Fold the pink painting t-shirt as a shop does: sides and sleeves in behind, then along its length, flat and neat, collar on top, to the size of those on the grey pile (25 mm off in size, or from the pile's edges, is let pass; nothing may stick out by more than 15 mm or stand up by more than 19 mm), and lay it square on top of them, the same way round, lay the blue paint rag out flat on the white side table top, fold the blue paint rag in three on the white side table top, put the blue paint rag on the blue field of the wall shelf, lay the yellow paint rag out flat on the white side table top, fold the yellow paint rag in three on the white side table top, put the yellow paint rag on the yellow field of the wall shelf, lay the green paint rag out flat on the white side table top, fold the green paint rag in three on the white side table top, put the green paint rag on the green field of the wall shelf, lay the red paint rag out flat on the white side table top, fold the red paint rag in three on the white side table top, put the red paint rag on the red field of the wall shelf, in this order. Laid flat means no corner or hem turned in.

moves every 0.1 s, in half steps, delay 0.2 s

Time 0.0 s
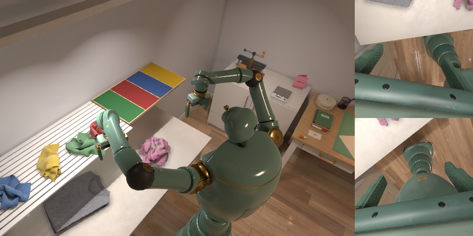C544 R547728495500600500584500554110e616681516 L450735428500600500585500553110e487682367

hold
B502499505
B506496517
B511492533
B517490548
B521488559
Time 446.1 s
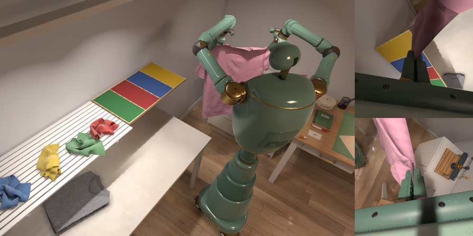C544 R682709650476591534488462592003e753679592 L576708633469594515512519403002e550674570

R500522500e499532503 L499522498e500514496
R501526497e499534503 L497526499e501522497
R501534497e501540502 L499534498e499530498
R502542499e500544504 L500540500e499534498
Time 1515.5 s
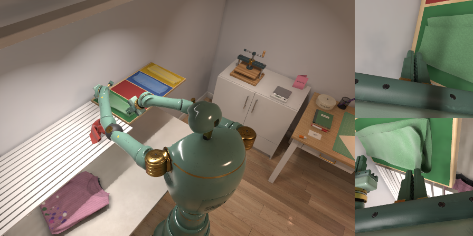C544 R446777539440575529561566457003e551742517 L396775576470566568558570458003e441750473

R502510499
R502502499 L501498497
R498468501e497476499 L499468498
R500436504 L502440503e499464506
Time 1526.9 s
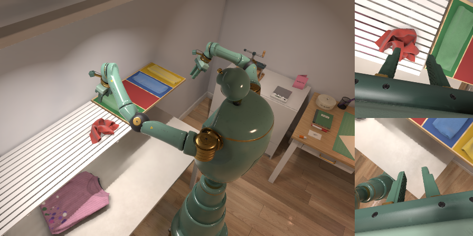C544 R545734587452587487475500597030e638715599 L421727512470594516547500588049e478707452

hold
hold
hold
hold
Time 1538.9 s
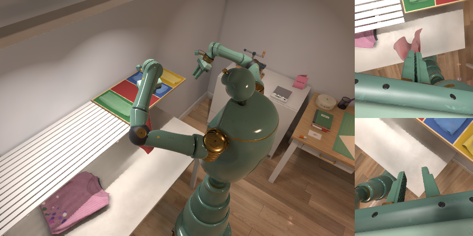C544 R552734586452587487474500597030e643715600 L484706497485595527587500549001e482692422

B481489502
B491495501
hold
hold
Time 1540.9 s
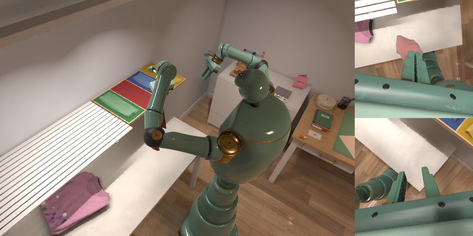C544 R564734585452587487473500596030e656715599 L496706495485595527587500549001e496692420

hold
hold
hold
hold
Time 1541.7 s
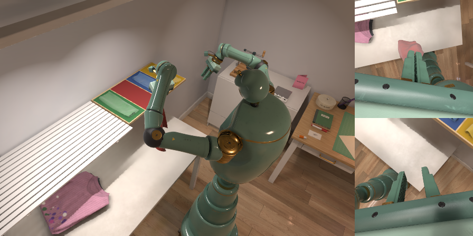C544 R564734585452587487473500596030e656715599 L496706495485595527587500549001e496692420

hold
hold
hold
hold
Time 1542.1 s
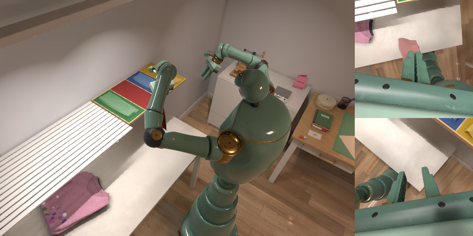C544 R564734585452587487473500596030e656715599 L496706495485595527587500549001e496692420

hold
hold
hold
hold
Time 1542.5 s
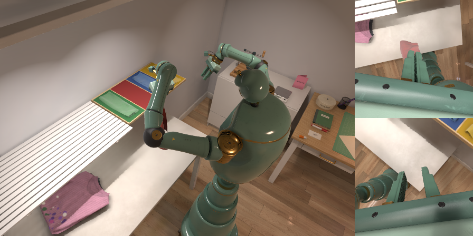C544 R564734585452587487473500596030e656715599 L496706495485595527587500549001e496692420

hold
hold
hold
hold
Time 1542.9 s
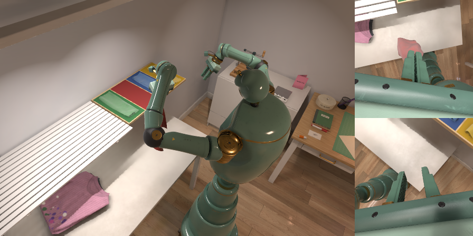C544 R564734585452587487473500596030e656715599 L496706495485595527587500549001e496692420

hold
hold
hold
hold
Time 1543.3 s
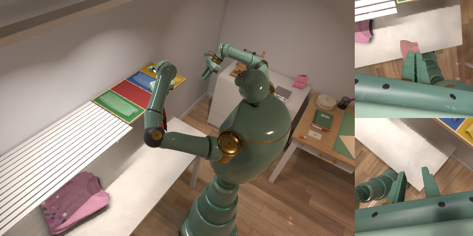C544 R564734585452587487473500596030e656715599 L496706495485595527587500549001e496692420

hold
hold
hold
hold
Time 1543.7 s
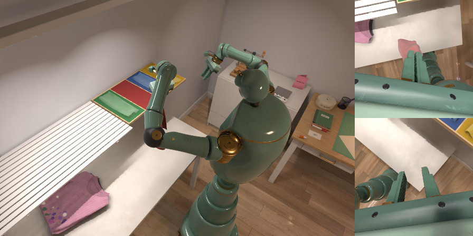C544 R564734585452587487473500596030e656715599 L496706495485595527587500549001e496692420

hold
hold
hold
hold
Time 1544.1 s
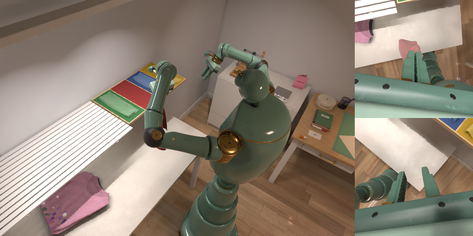C544 R564734585452587487473500596030e656715599 L496706495485595527587500549001e496692420

hold
hold
hold
hold
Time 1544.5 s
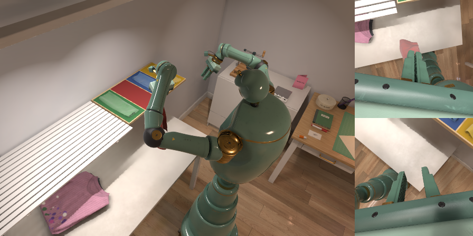C544 R564734585452587487473500596030e656715599 L496706495485595527587500549001e496692420

hold
hold
hold
hold
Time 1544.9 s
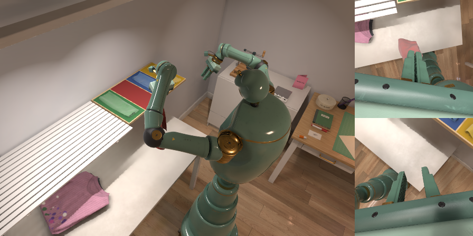C544 R564734585452587487473500596030e656715599 L496706495485595527587500549001e496692420

hold
hold
hold
R499500498
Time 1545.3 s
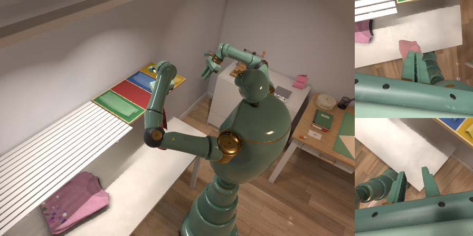C544 R564734585452587487473500596030e656715599 L496706495485595527587500549001e496692420

R495508492499498506500
R490516485496496512500
R482526476492492521500
R474534466489490528500
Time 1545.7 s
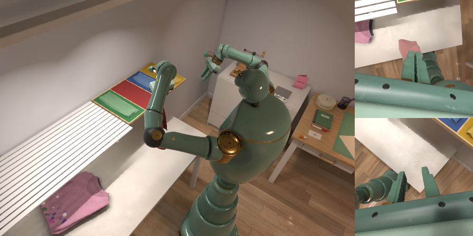C544 R562736584449584485472500596030e657716598 L496706495485595527587500549001e496692420

R474538462489490531500
R473538460489490531500
R475540459489488531500
R475538459489488531500
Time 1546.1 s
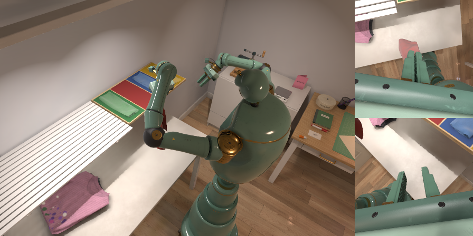C544 R557743577435572475466501594030e662720597 L496706495485595527587500549001e496692420

R473536460489490531500
R472534459489490531500
R468532449486484527500
R464530442484480524500
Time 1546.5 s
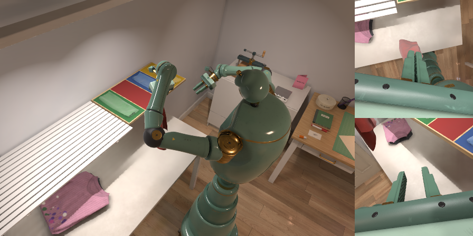C544 R551752568424554464457500590030e665726595 L496706495485595527587500549001e496692420

R460526440485478521500
R461524437486476518500
R462524434486476518500
R464524435486476518500
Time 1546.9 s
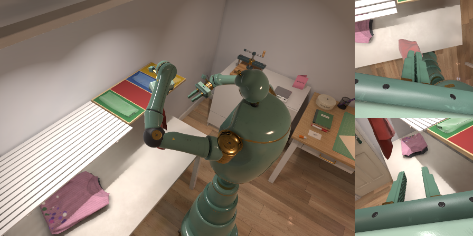C544 R543758556423535447444502583030e659738593 L496706495485595527587500549001e496692420

R464526435486476518500
R465524440486478518500
R472516451489482516500
R483510466494488509500
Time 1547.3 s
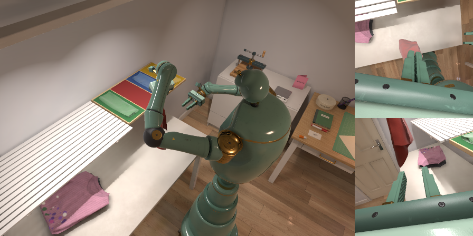C544 R533764540432516429428501569030e643759583 L496706495485595527587500549001e496692420

R492504484498494504500
hold
hold
hold
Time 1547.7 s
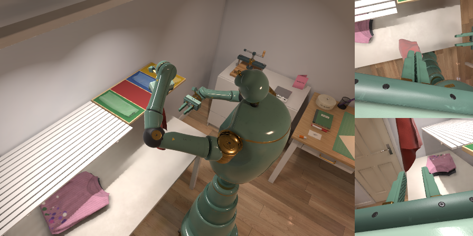C544 R531766535436510424424500565030e639764580 L496706495485595527587500549001e496692420

hold
hold
R500500500
hold
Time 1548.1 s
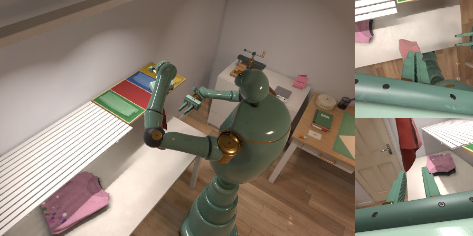C544 R531766535436511424424500565030e639764580 L496706495485595527587500549001e496692420

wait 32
L502500499501496497500
L503500498500490496500
L503500498500484493500
L506498499501480490500
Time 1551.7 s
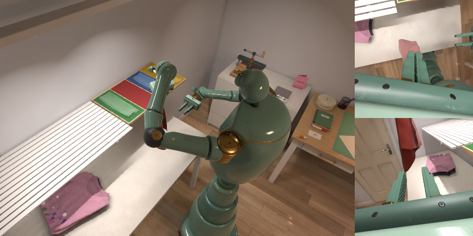C544 R531766535436511424424500565030e639764580 L496706495485595527586500550001e496692420

L505500497501476490500
L505500497501476490500
L506500499501476490500
L506500499501478490500
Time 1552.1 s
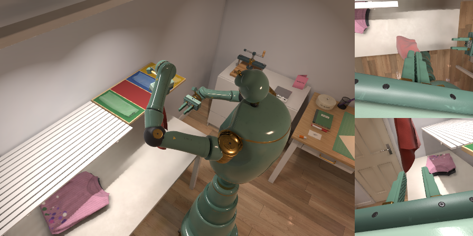C544 R531766535436511424424500565030e639764580 L497706495487596525578494563001e497690419

R500500500 L506498499501478490500
L505500497500476488500
L505500497500476488500
L506498499501476490500
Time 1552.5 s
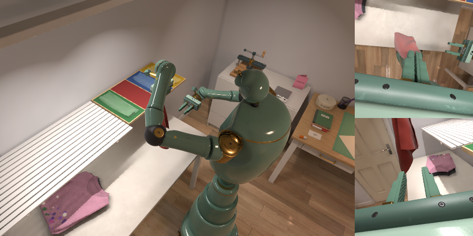C544 R531766535436511424424500565030e639764580 L498706494491597523563488577001e498687418

L506500499501476490500
L506500499501478490500
L506500499501476490500e500498500
L505502497501476490500
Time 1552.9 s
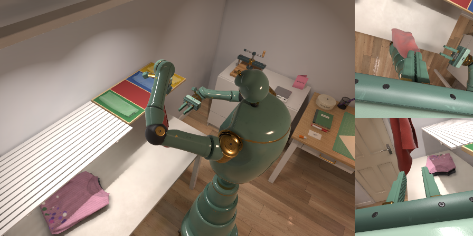C544 R531766535436511424424500565030e639764580 L499707494495597522547483587001e498685417

L505502497500476488500
L506500499500476488500
L506498499501476490500
L506498499501478490500
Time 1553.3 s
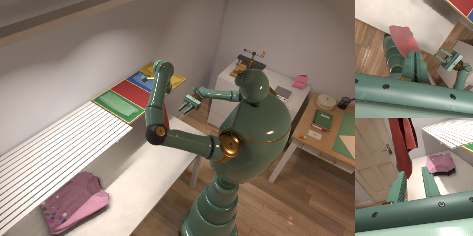C544 R531766535436511424424500565030e639763580 L500707494498598521531480593001e498684417

L506500499501478490500
L505502497499476491500
L505500497501476490500
L506498499501476490500
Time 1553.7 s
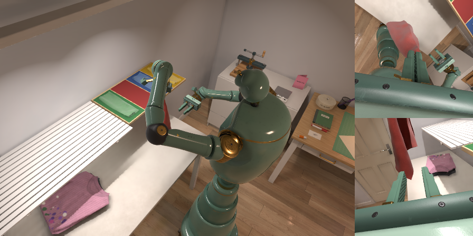C544 R531766535436511424424500565030e639764580 L501707494502598522513478597001e499683416

L507498500500478488500
L506498501500478488500
L504500500501476490500
L506498499501476490500
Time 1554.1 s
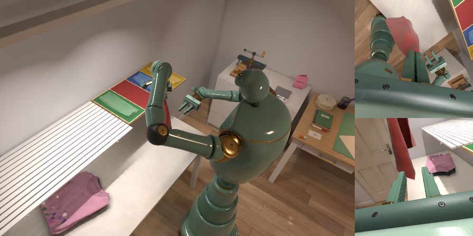C544 R531766535436511424424500565030e639764580 L502707494507597522491478597001e500681414

L506498499501476490500
L506500499501476490500
L506500499501476490500
L504500500501478490500
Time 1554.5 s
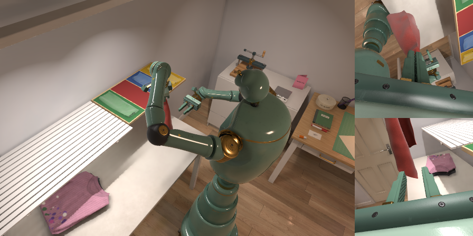C544 R531766535436511424424500565030e639763580 L503707494509597524474479594001e500680413

L503500498499482491500
L503498498500488493500
L502498499501494497500
hold
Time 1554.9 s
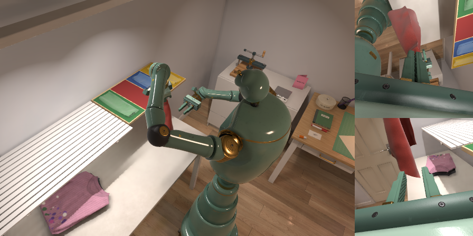C544 R531766535436511424424500565030e639763580 L504707494512596526456482588001e501680411

hold
hold
hold
hold
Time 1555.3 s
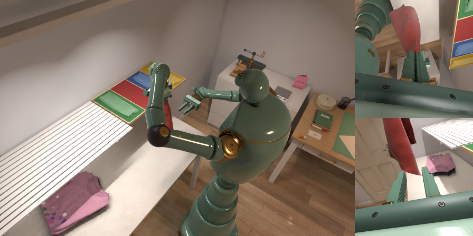C544 R531766535436511424424500565030e639763580 L504707494513596527455482587001e501680411

hold
hold
hold
hold
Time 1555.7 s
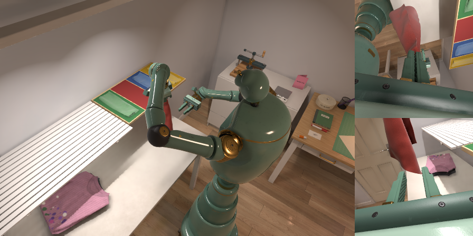C544 R531766535436511424424500565030e639763580 L504707494513596526455482587001e501680411

hold
hold
hold
hold
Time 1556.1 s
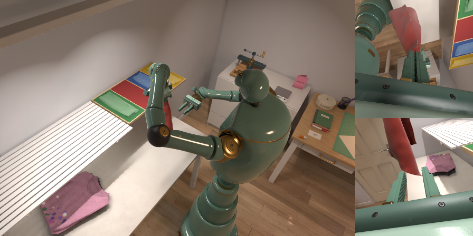C544 R531766535436511424424500565030e639763580 L504707494513596526455482587001e501680411

hold
hold
hold
hold
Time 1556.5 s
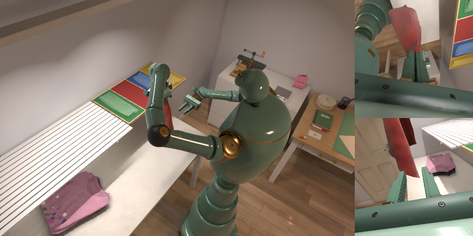C544 R531766535436511424424500565030e639763580 L504707494513596526455482587001e501680411

hold
hold
hold
hold
hold
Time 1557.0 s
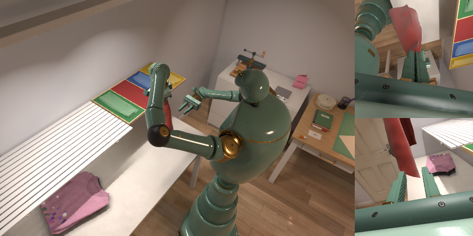C544 R531766535436511424424500565030e639763580 L504707494513596526455482587001e501680411

hold
hold
hold
hold
